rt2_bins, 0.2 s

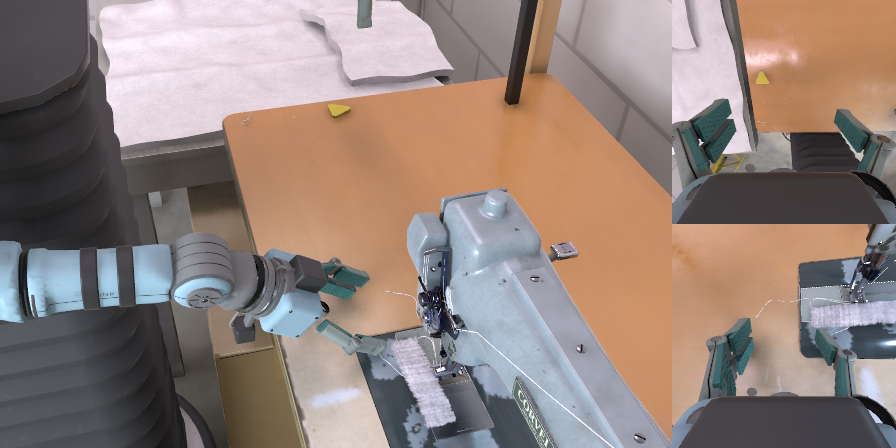R 452 -204 782, 78 12 -62, 4 -99 -14, 80. L 552 212 977, 0 0 -100, 0 -100 0, 120. Camera 269 -779 1442, 19 73 -65, 97 -25 0

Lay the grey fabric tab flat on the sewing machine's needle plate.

0 127 138 127 127 128 134 84 128 128 128 128 128 128 0
